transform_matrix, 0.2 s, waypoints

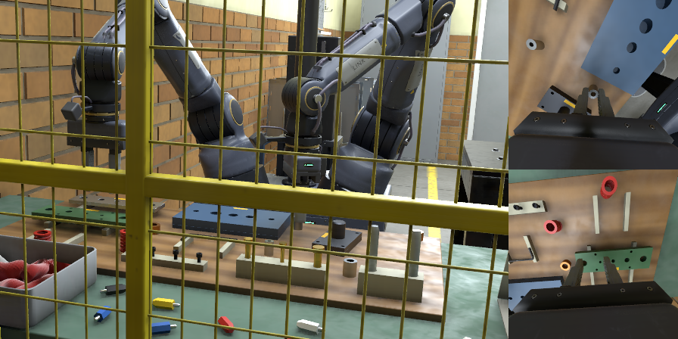R 534 -262 104, 0 0 -100, 1 -100 0, 38. L 407 83 55, 0 0 -100, -91 -41 0, 17. Base. Camera 1566 296 376, -95 -25 -20, -26 96 4
right matrix: 1.000 0.007 0.001 0.534 0.007 -1.000 0.001 -0.262 0.001 -0.001 -1.000 0.104; gripper: 0.038
left matrix: 0.407 -0.913 0.000 0.407 -0.913 -0.407 0.000 0.083 0.000 0.000 -1.000 0.055; gripper: 0.017
base: 0.000 0.000 0.000

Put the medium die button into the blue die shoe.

left matrix: 0.531 -0.847 0.000 0.406 -0.847 -0.531 0.000 0.073 0.000 0.000 -1.000 0.072; gripper: 0.000
